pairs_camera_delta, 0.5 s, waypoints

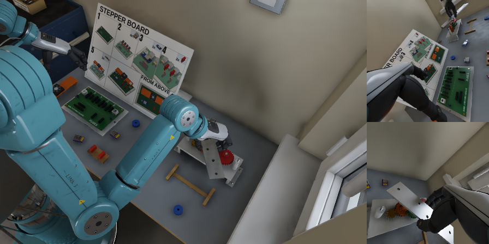R 77 72 751, -7 58 81, 99 -8 15, 40, tips 15 21 124, 22 75 125, 4 76 125. L -389 -174 835, -7 58 81, -95 22 -24, 96, tips 15 12 123, 21 -106 124, 4 -106 125. Base. Camera 786, 7 -58 -81

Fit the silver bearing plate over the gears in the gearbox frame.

R: position x=+14 y=-14 z=+11 rotation rx=+1.9 ry=-13.1 rz=-18.3 grip=-15 thumb thumb_x=+1 thumb_y=+8 thumb_z=-1 index index_x=+0 index_y=-7 index_z=-1 middle middle_x=+0 middle_y=-2 middle_z=+0 | L: position x=+0 y=+0 z=+0
